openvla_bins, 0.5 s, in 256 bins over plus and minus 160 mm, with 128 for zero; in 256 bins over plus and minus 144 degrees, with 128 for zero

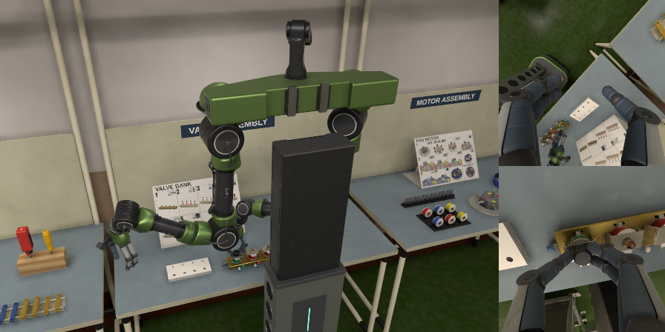R -60 385 1841, 9 87 49, 97 -18 14, 21, tips 0 -21 145, 12 16 146, -12 19 147. L -441 330 1432, 0 88 48, -79 -29 54, 60, tips 0 39 145, 12 -38 146, -12 -38 147. Base. Camera 2111, 0 -88 -48

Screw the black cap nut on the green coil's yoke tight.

128 128 129 128 128 128 83 128 122 128 128 138 128 128 136 128 128 128 128 128 128 128 122 128 128 128 128 128 128 128 128 128 128 128 128
